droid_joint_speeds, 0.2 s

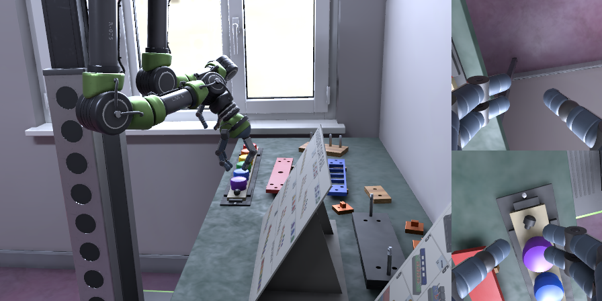R joints -54 -15 112 -36 -79 -114, 314 -4 115, 0 0 -100, -99 17 0, 30, tips 0 -24 145, 12 23 147, -12 23 147. L joints 58 -16 113 -40 -106 -81, 158 474 117, 0 0 -100, -97 26 0, 30, tips 0 24 145, 12 -23 147, -12 -23 146. Torso joints 708. Base. Camera 483 -1282 557, -15 94 -29, 99 14 -5

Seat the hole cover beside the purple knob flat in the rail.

[-0.01, 0.02, -0.47, -0.07, 0.34, 0.30, 0.76, 0.000, 0.000, 0.000, 0.000, 0.000, 0.000, 0.000, 0.000, 0.000, -0.01, 0.00, -0.01, 0.00, 0.00, 0.00, 0.76, 0.000, 0.000, 0.000, 0.000, 0.000, 0.000, 0.000, 0.000, 0.000, 0.000, 0.000, 0.000, 0.00]
